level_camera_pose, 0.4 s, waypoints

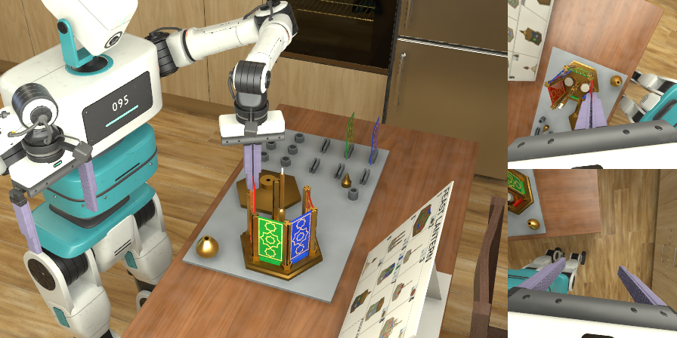R -360 829 917, 0 100 0, -57 0 -82, 128. L -11 898 1127, 0 100 0, -99 0 -14, 2. Base. Camera 1997, -1 61 79, 100 1 0
R410707479500600500443500418128 L497724532500600500401500486002 B500500500

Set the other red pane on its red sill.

L497727532500600500401500486003
